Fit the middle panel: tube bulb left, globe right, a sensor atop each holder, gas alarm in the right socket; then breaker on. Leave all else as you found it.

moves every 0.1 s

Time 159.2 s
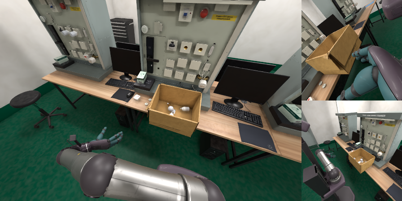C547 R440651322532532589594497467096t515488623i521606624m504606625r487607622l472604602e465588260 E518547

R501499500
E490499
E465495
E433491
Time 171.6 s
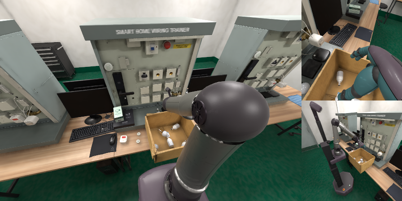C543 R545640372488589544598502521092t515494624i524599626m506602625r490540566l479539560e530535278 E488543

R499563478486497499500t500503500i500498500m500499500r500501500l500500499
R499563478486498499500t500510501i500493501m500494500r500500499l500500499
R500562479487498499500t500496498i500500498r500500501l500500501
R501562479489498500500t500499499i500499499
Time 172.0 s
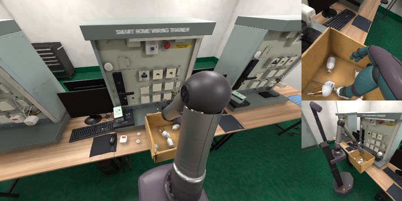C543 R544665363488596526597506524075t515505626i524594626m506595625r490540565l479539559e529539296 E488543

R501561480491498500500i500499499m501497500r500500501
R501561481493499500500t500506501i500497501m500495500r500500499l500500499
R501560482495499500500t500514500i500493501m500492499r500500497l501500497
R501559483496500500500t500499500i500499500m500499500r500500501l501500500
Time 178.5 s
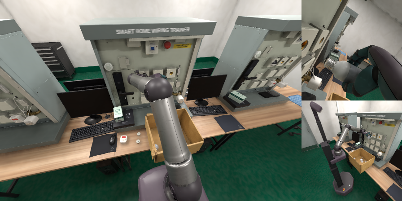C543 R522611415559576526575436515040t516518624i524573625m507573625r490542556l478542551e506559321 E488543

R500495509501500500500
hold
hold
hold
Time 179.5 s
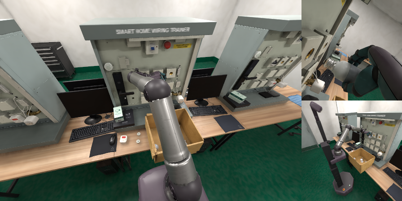C543 R521609420560575528575436514040t516518624i524573625m507573625r490542556l478542551e505561323 E488543

R500500506
R501499506
R501499506
R500499506
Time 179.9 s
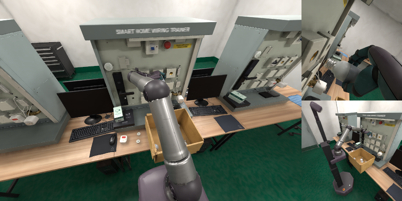C543 R521609423559575528575435514040t516518624i524573625m507573625r490542556l478542551e505563324 E488543

R500500506
R500499505
R500500505
R500499506
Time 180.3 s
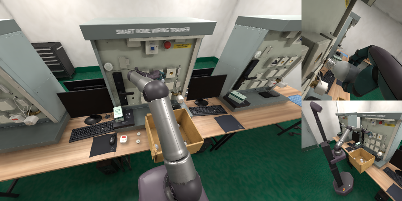C543 R520609425559575528575435514040t516518624i524573625m507573625r490542556l478542551e504565326 E488543

R500499506
R500499506
R500499505
R501500504
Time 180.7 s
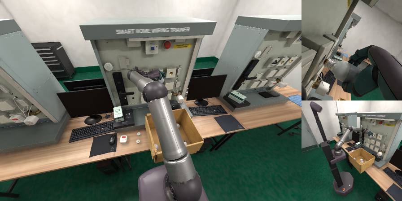C543 R520609428559575528575435514040t516518624i524573625m507573625r490542556l478542551e504567328 E488543

R501499503
R501499503
hold
R501499502
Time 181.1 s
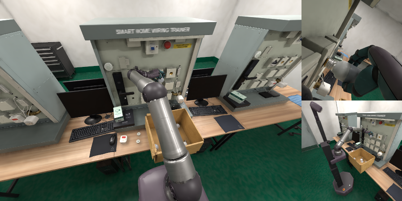C543 R519609429559575528575435514040t516518624i524573625m507573625r490542556l478542551e504568329 E488543

R501500501
R501500502
R501499502
R500499503
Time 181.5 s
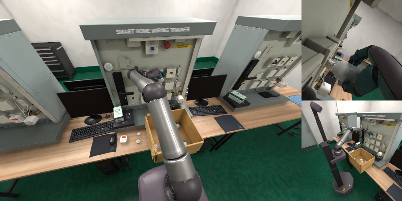C543 R519610430559575528575435514040t516518624i524573625m507573625r490542556l478542551e503569329 E488543

R500499504
R500499504
R501499504
R501499503
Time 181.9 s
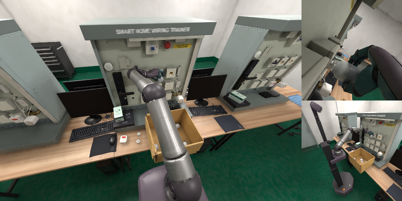C543 R519609432559575528575435514040t516518624i524573625m507573625r490542556l478542551e503571331 E488543

R501499503
R502499499
Rt504522496m499489497r500501500
hold
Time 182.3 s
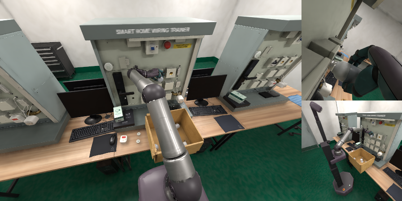C543 R519609432559575528575435514040t515517624i524573625m506573625r490542556l478542551e503572331 E488543

hold
hold
hold
R503499499499500508500
R504498499497500515500
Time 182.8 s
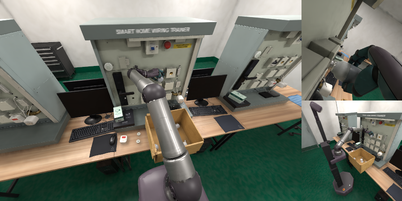C543 R519609432558576528576437515040t516517624i524573625m506573625r490543556l478542551e504571331 E488543

R505498500496500523500
R506498500495500526500
R506498500495500526500
R505499500495500523500t502517497i499492499m500492498
